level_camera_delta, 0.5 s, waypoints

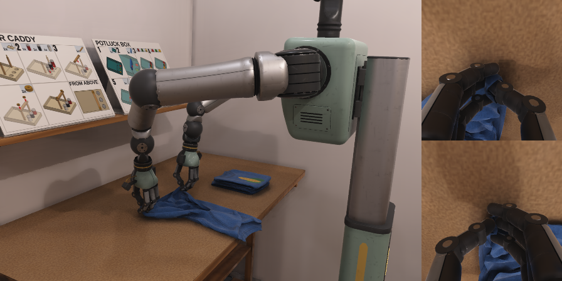R -88 521 1445, -13 99 -9, 90 8 -42, 0, tips 0 -5 142, 23 3 144, 0 12 147, -23 4 144. L -208 522 1233, 0 99 16, -83 -9 55, 0, tips 0 3 143, 23 0 143, 0 -12 148, -23 1 144. Base. Camera 1363, 1 22 97, 100 -4 0

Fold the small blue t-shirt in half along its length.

R511501512500505500501t500506497i500501500m500491497r500500499 L499501516500505500500t500493496i500500500m500512495r500500500
